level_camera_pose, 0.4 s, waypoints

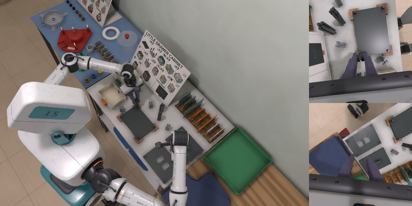R 148 1159 303, 0 100 0, 1 0 100, 40. L -49 1307 672, 16 97 -19, -78 0 -63, 21. Base. Camera 1402, 4 89 45, 100 -5 0
R537790326500600500501500600040 L488827418516597481422500437021 B500500500

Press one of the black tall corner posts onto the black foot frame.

L488829418516597481422500437000
